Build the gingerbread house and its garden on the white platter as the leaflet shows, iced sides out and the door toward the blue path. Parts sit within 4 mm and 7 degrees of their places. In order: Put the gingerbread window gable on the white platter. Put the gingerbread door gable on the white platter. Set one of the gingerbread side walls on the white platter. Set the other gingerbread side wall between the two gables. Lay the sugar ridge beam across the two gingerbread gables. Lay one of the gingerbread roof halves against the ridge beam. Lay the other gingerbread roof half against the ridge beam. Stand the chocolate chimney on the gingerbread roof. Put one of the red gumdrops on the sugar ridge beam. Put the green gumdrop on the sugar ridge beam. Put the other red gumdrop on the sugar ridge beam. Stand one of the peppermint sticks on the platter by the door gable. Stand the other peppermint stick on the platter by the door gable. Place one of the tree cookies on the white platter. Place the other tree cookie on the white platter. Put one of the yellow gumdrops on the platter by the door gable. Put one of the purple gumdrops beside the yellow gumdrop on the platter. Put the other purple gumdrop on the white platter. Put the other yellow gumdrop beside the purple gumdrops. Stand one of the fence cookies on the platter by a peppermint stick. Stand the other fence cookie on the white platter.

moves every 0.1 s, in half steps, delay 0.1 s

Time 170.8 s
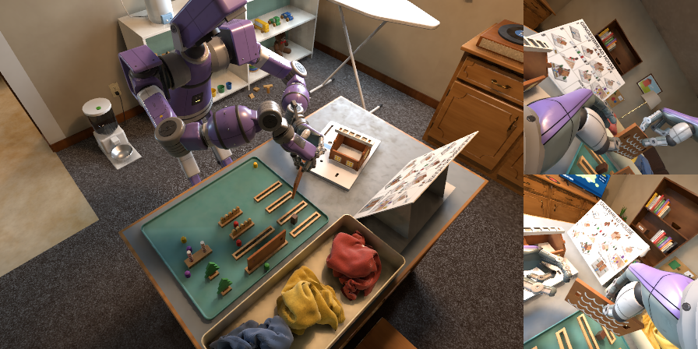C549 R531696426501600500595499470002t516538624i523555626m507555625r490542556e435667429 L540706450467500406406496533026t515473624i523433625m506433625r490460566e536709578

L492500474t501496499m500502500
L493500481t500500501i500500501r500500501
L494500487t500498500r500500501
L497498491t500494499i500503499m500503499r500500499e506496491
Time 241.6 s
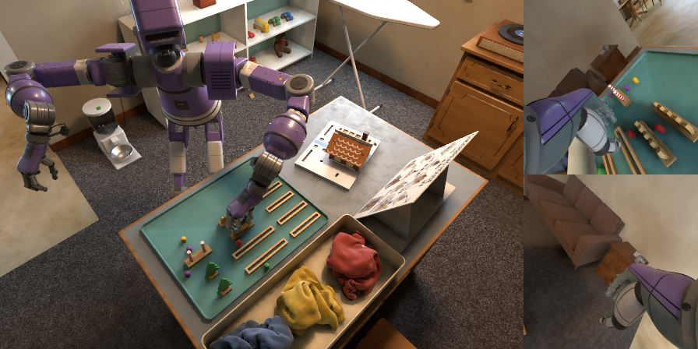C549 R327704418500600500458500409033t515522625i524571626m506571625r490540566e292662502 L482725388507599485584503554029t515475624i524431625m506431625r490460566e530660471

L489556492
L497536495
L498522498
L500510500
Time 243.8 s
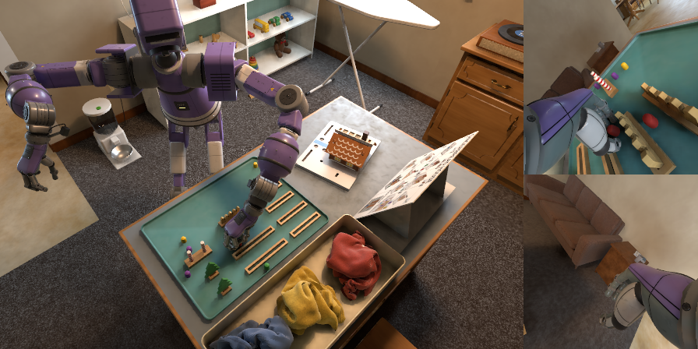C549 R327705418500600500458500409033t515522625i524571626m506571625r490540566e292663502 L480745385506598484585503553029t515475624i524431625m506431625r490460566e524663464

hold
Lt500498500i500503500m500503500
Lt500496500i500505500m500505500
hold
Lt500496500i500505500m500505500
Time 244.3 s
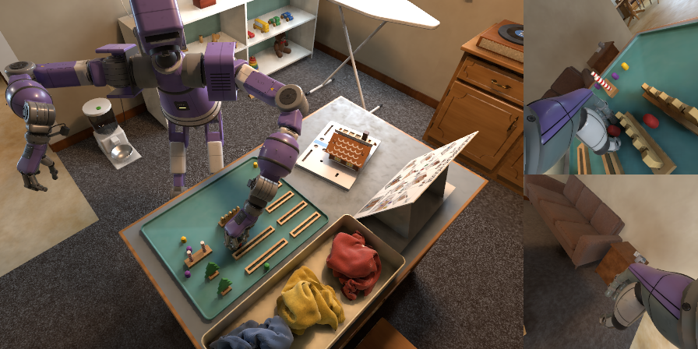C549 R327705418500600500458500409033t515522625i524571626m506571625r490540566e292663502 L480744385506598484585503553023t515473624i524435625m506435625r490460566e524663464

Lt500497500i500505500m500505500
Lt500497500i500505500m500505500
Lt500497500i499505500m500505500
Lt500496500i499505500m500505500
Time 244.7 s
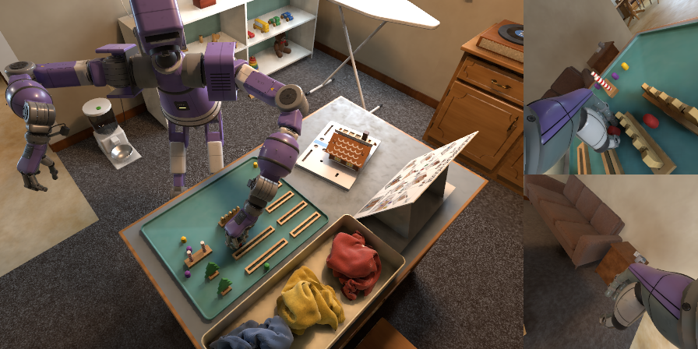C549 R327705418500600500458500409033t515522625i524571626m506571625r490540566e292663502 L480744385506598484585503553014t515469624i524440626m506440625r490460566e524663464

Lt500501500i500501500m500505500
Lt500498499i500502499m500501499
Lt501493498i499504498m500502498r500500499
Lt501491498r500500497
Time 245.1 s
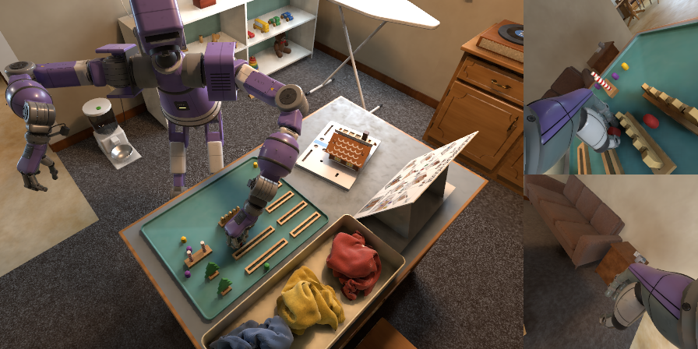C549 R327705418500600500458500409033t515522625i524571626m506571625r490540566e292663502 L480744385506598484585503553012t515470624i524442625m506443625r490460566e524663464

hold
L500498500r500500497
L500492500r500500497
L500482500m500503499
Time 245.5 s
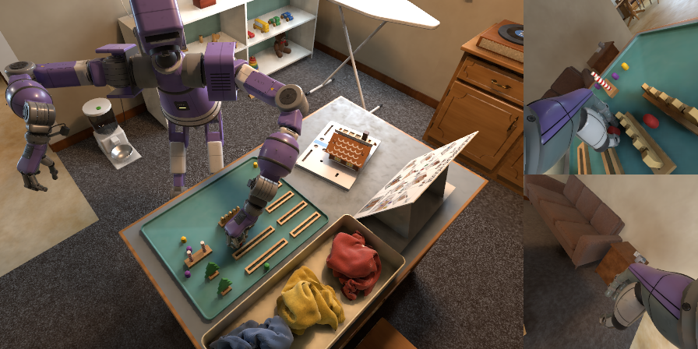C549 R327705418500600500458500409033t515522625i524571626m506571625r490540566e292663502 L480744385506598484585503553011t515468624i524442625m506443625r490460562e524663464

L502466502r500500497
L506450503500498500500r500499497
L512436512500498498500t500492498
L522428524500496498500i499505499r500499498
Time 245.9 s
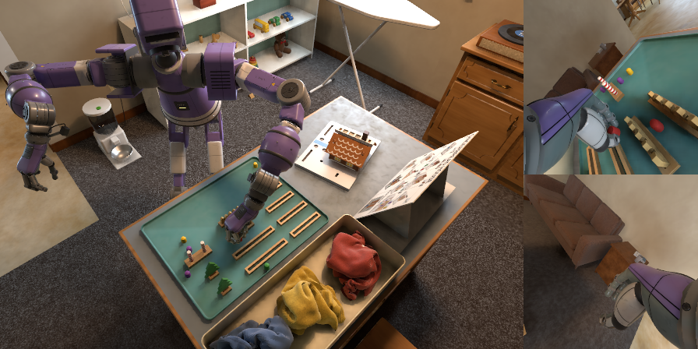C549 R327705418500600500458500409033t515522625i524571626m506571625r490540566e292663502 L481736386507598483585503553011t515468624i524442625m506443625r490459559e525659466

L538442541500496498500r500499498
L552460557501496496500t501491497m500504498
L560472567503494496500i499505498r500499499
L560476568503494496500r500499499
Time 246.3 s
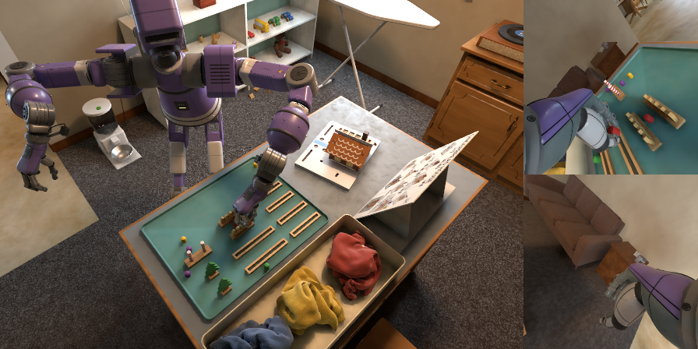C549 R327705418500600500458500409033t515522625i524571626m506571625r490540566e292663502 L490725396510598483583501556010t515468624i524442626m506443625r490458557e532653477

L562478569501496496500
L561478571501496496500
L559478570503496496500
L559478570503496496500
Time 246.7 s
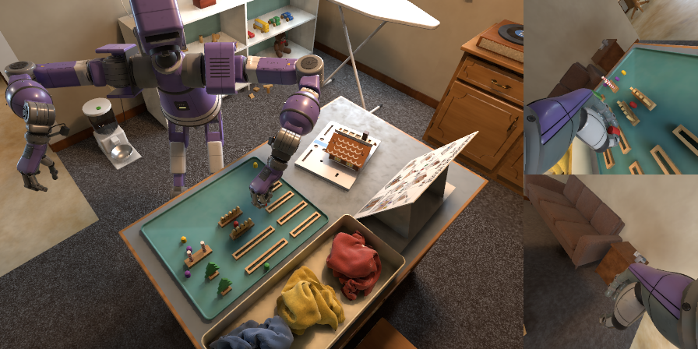C549 R327705418500600500458500409033t515522625i524571626m506571625r490540566e292663502 L503720410512598484581499559010t515468624i524442625m506443625r490457556e541656496

L558478566503496496500
L558478566503494496500e505562580
L560478567
L562478567501496496500
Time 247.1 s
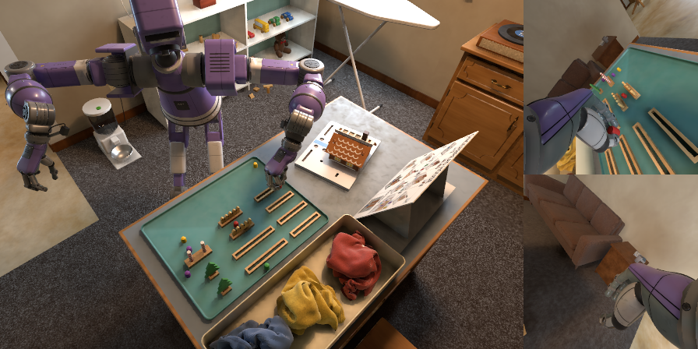C549 R327704418500600500458500409033t515522625i524571626m506571625r490540566e292662502 L515715425515598485579498562010t515468624i524442625m506443625r490457556e544670514

L562480567501494496500
L562480567503494496500e485546554
L564478567503496496500
L566476567503496496500
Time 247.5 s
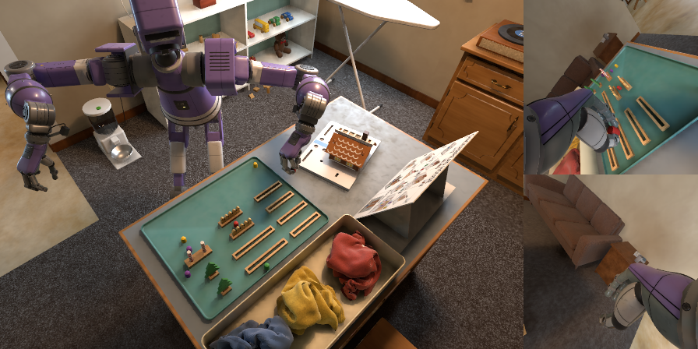C549 R327705418500600500458500409033t515522625i524571626m506571625r490540566e292662502 L528710439517597485576496565010t515468624i524442625m506443625r490457556e541682528

L564478567503494496500
L564480569503494496500
L564480569503496496500
L564480567503496496500e489506529
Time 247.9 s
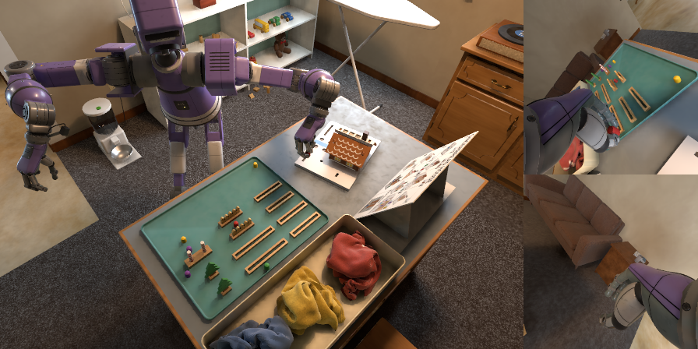C549 R327705418500600500458500409033t515522625i524571626m506571625r490540566e292662502 L541706453520597486574494567010t515468624i524442625m506443625r490457556e537689536

L567482564503496496500
L571486560503496496500
L574488555501496496500
L581492552501494496500
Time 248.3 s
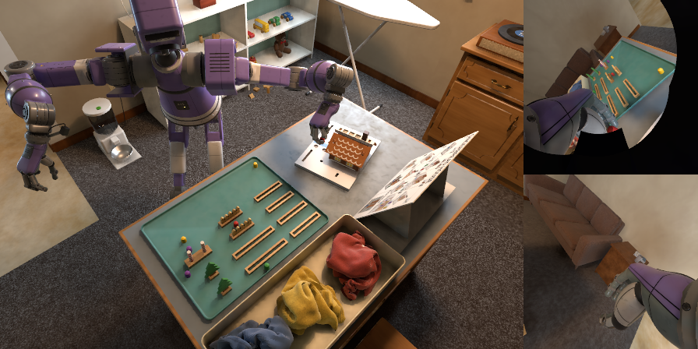C549 R327705418500600500458500409033t515522625i524571626m506571625r490540566e292662502 L555703466522597487572493569010t515468624i524442625m506443625r490457556e535691541

L586496546501496496500
L587500540503496496500e510470502
L588502535503496494500e514458502
L586504530501496494500
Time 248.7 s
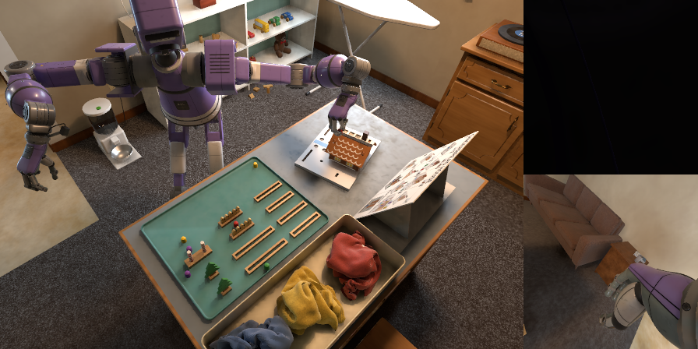C549 R327705418500600500458500409033t515522625i524571626m506571625r490540566e292662502 L573702476524596488569491572010t515468624i524442625m506443625r490457556e536688542

L580508529501496496500
L571512526
L548522516501498496500
L527532508
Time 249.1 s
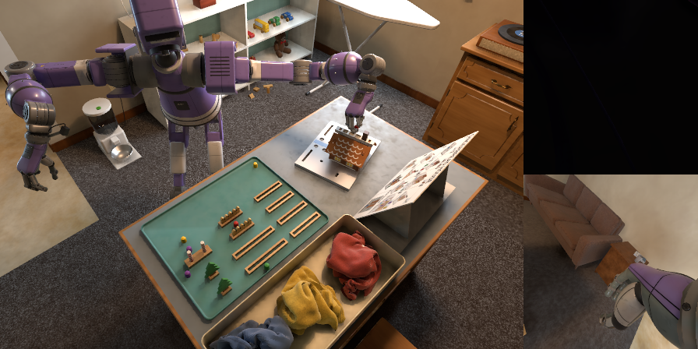C549 R327705418500600500458500409033t515522625i524571626m506571625r490540566e292662502 L589705482526596489568490573010t515468624i524442625m506443625r490457556e539682539

L512528502t502493499m500503499
L504518501t501494499i500503499m500502499
Lt501494499r500500501
L500502500
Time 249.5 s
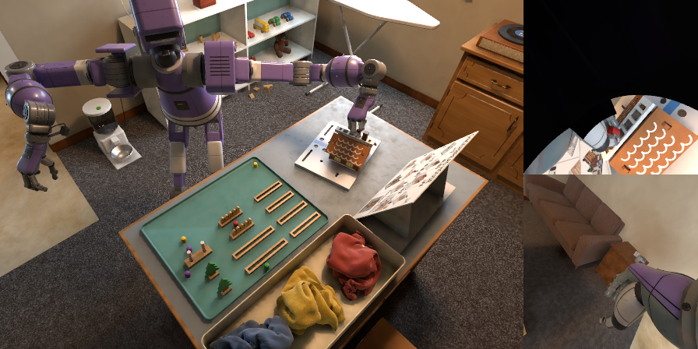C549 R327705418500600500458500409033t515522625i524571626m506571625r490540566e292662502 L591710482527596489567489573011t515468624i524442625m506443625r490457556e539683538

hold
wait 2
L502502500504500503500
L504502499509498508500
L505504497509498508500
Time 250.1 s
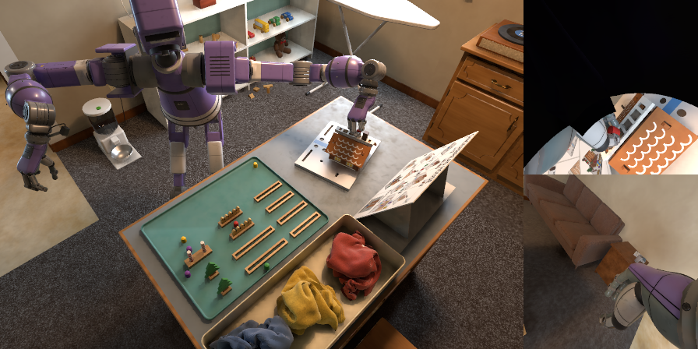C549 R327705418500600500458500409033t515522625i524571626m506571625r490540566e292662502 L591710483527596490567489573011t516468624i524442625m506443625r490457557e539683538

L502506498
L502504500502500502500
L502504500
L500504498500500500500
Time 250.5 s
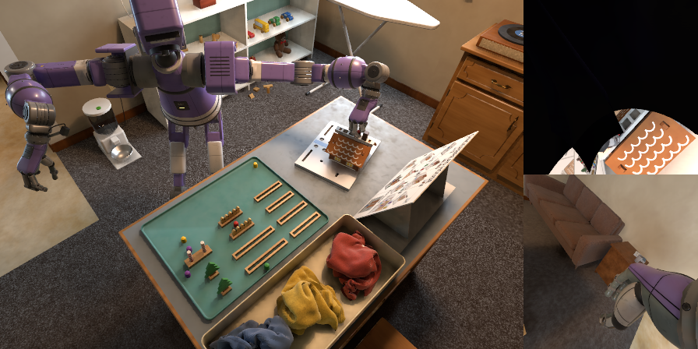C549 R327705418500600500458500409033t515522625i524571626m506571625r490540566e292662502 L592711482523597494567488573011t516468624i524442625m506443625r490457557e540681536

L498502500
L496500499
L496502499
L498502500499500504500
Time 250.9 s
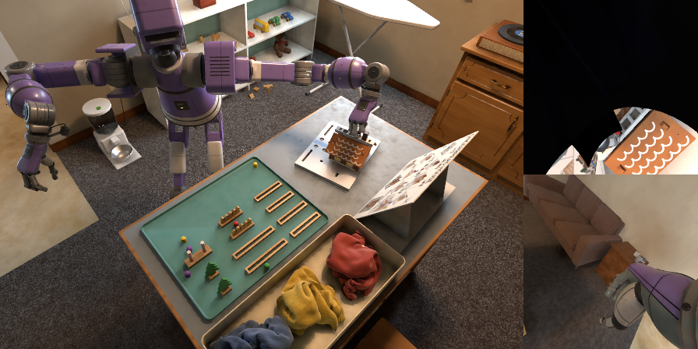C549 R327705418500600500458500409033t515522625i524571626m506571625r490540566e292662502 L591711482523597494567488574011t516468624i524442625m506443625r490457557e540681536

L502502500498500510500
L504504501497500516500
L506504501497500518500
L506504501497500516500
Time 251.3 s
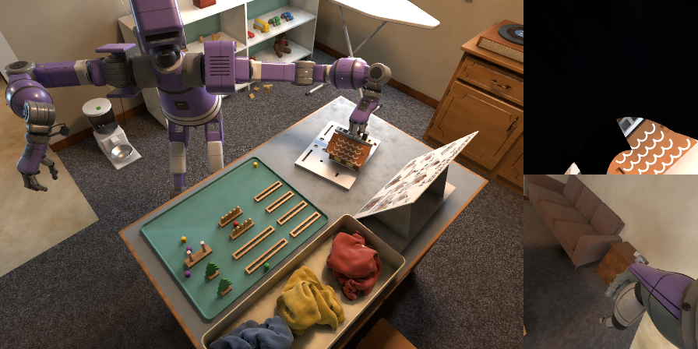C549 R327705418500600500458500409033t515522625i524571626m506571625r490540566e292662502 L591712482516598493567494574010t515468624i524442625m506443625r490457557e541680533

L506504501498500514500
L504504501498500510500t501493498i499504499m500503499
L498500500501500496500
hold
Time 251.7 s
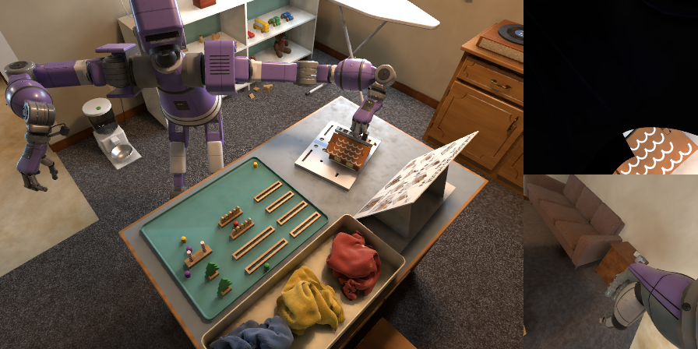C549 R327705418500600500458500409033t515522625i524571626m506571625r490540566e292662502 L592712482506599491568502574010t515468624i524442625m506443625r490457557e542676528

Li499503499
hold
hold
hold
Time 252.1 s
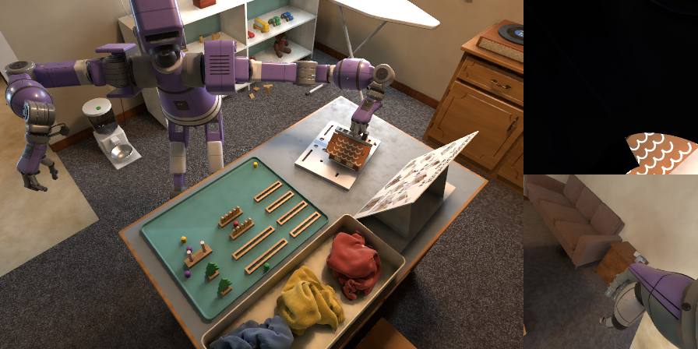C549 R327705418500600500458500409033t515522625i524571626m506571625r490540566e292662502 L592712482510599492568500574010t515468624i524442625m506443625r490457557e542678530

hold
Le501488506
Le502478511
Le502476512
Le502478511
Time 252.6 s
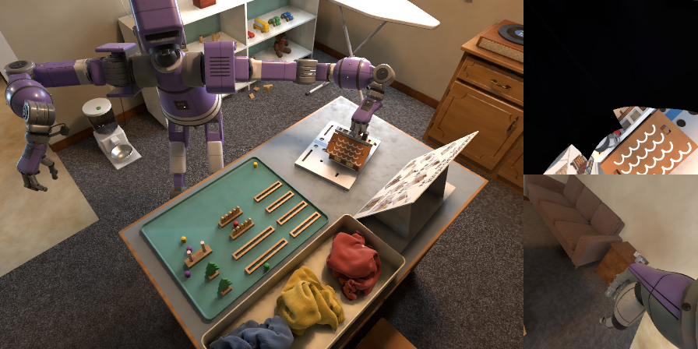C549 R327704418500600500458500409033t515522625i524571626m506571625r490540566e292662502 L592712482509599492568500574010t515468624i524442625m506443625r490457557e542676531

Le501482508
Le501478508
Le501476508
Re500502500 Le501476506
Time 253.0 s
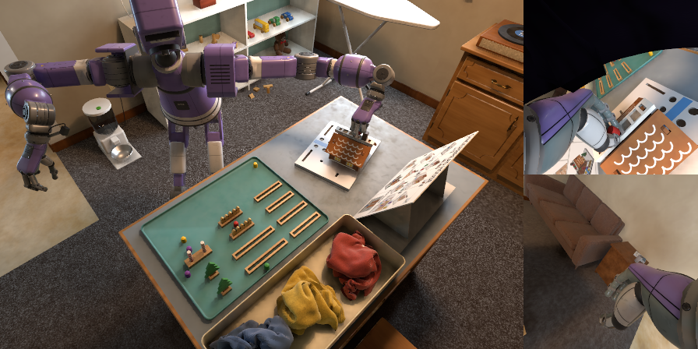C549 R327704418500600500458500409033t515522625i524571626m506571625r490540566e292662502 L592712482510599492568500574010t515468624i524442625m506443625r490457557e542671533

Re500504498 Le499478504
hold
hold
hold
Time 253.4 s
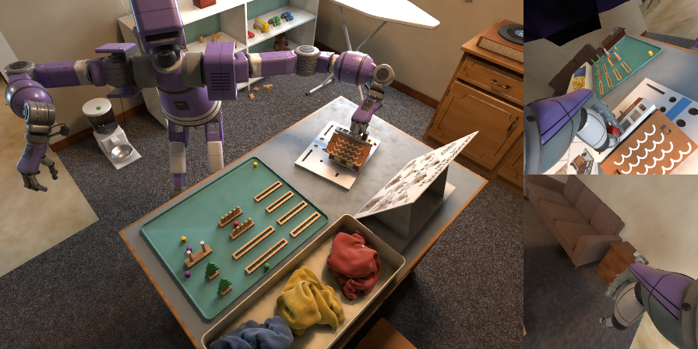C549 R327705418500600500458500409033t515522625i524571626m506571625r490540566e292662502 L591712482509599492568499574010t515468624i524442625m506443625r490457557e542667534

Lt501494498m500502499
Lt501497500i500501500m500501500
Lt500501500i500499500m500499500
Lt500501500
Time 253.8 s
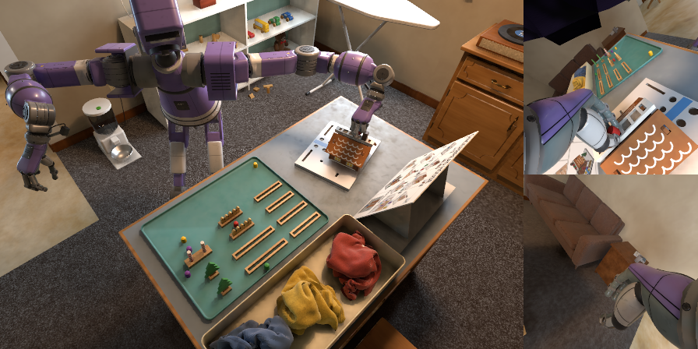C549 R327705418500600500458500409033t515522625i524571626m506571625r490540566e292662502 L592712482510599492568500574011t516468624i524442626m506442625r490457557e542667534

Lt500501500i500498500m500498500
Lt500502500i500497500m500497500
Lt500504500i500495500m500496500
Lt500505500i500490500m500493500r500502504
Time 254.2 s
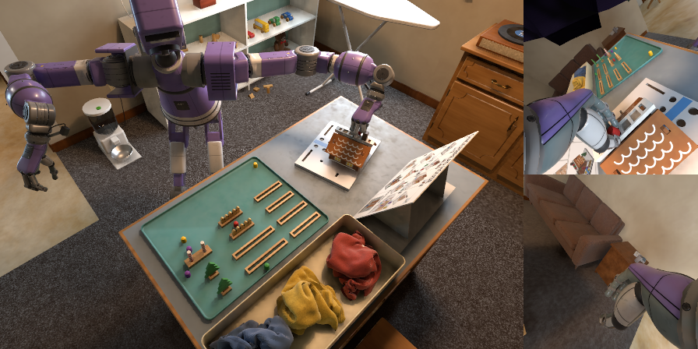C549 R327705418500600500458500409033t515522625i524571626m506571625r490540566e292662502 L592712482510599492568500574016t515471624i524440625m506440625r490457557e542667534

Lt500503500i500490500r500502506
Lt499500500i500496500r500502507
Lt500499500r500501505
Li500502500
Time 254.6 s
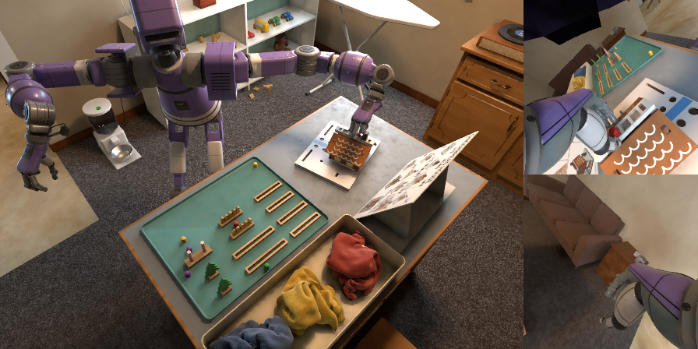C549 R327705418500600500458500409033t515522625i524571626m506571625r490540566e292662502 L592712482510599492568500574027t515474624i524431625m506434625r490459562e542667534

Lr500500502
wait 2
L500490500
L500476500
L495458493e503500492
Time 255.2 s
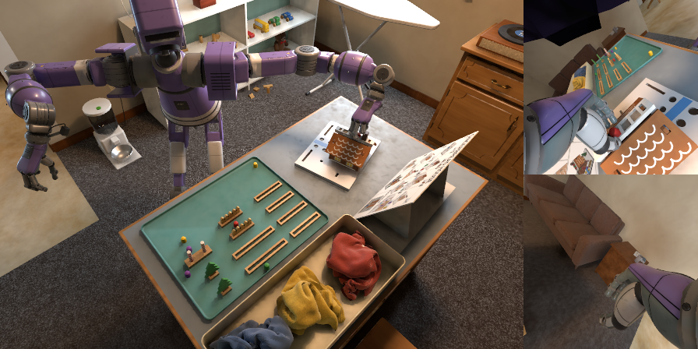C549 R327705418500600500458500409033t515522625i524571626m506571625r490540566e292662502 L592712482510599492568500574025t515473624i524433625m506433625r490460566e542667534

Re500500500 L487448480500502500500t500501500m500499500
L469458456500504500500e501510496
L450476431498504500500i500499500m500499500
L440492421496504497500
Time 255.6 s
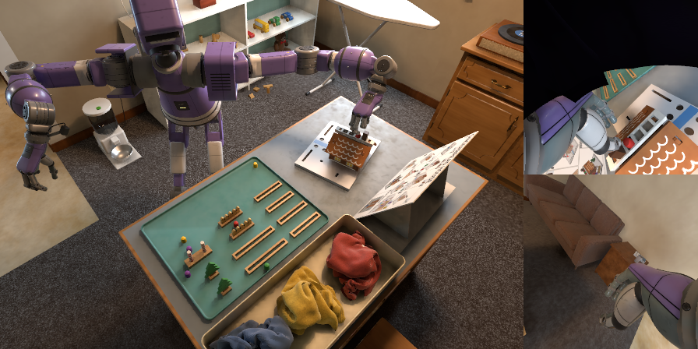C549 R327704418500600500458500409033t515522625i524571626m506571625r490540566e292662502 L588702478510599491569500573026t515474624i524433625m506433625r490460566e542667533

L438496423496506499500m500499500
L436500421496506499500
L438504421496504499500
L438510421496504499500
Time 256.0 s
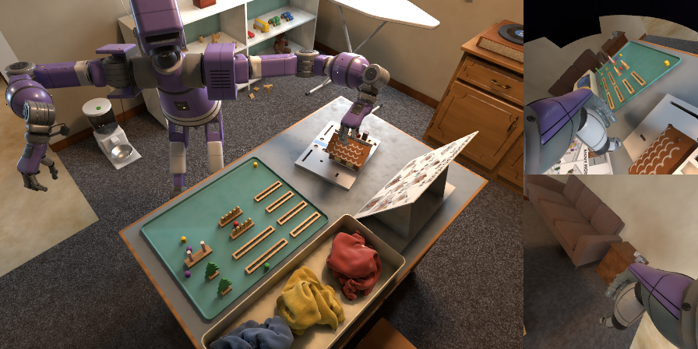C549 R327705418500600500458500409033t515522625i524571626m506571625r490540566e292663502 L575701461511599489571500570027t515474624i524432625m506432625r490460566e542669532

L436514423496506499500
L436518419
L437520417496504499500
L440520419496504499500
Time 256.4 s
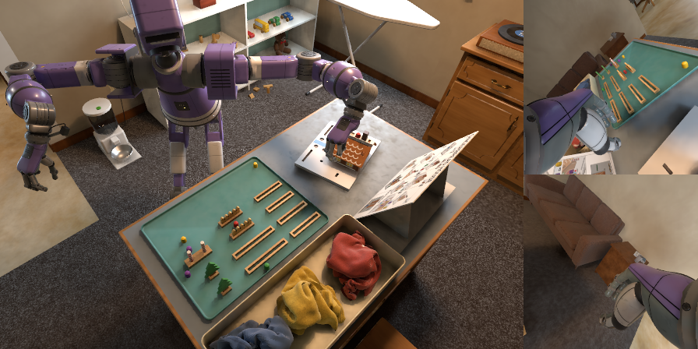C549 R327705418500600500458500409033t515522625i524571626m506571625r490540566e292663502 L562704444511599487573500568027t515474624i524432625m506432625r490460566e543669527

L438520419496506499500
L440520421
L440520423496504499500
L442520420496504499500
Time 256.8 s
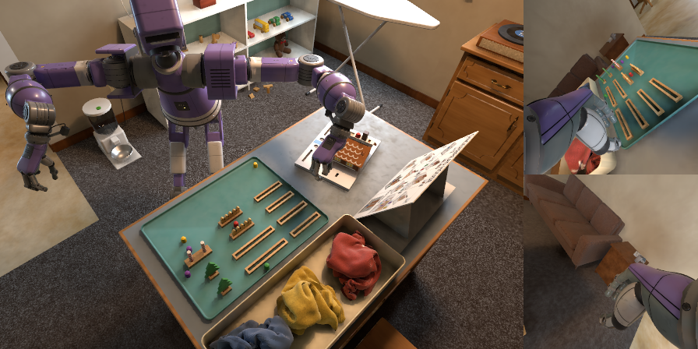C549 R327705418500600500458500409033t515522625i524571626m506571625r490540566e292663502 L549708426512598485576501565027t515474624i524432625m506432625r490460566e544667517

L441520417496506499500
L441522417
L442522422496504497500
L442522422496504497500
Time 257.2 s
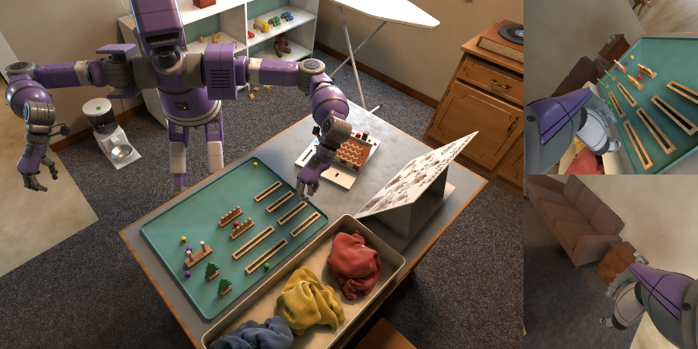C549 R327705418500600500458500409033t515522625i524571626m506571625r490540566e292663502 L536712409511598483578502563027t515474624i524432625m506432625r490460566e543664503

L443520424496504497500
L442524424496504499500e472486423
L440524421496506499500
L440522423
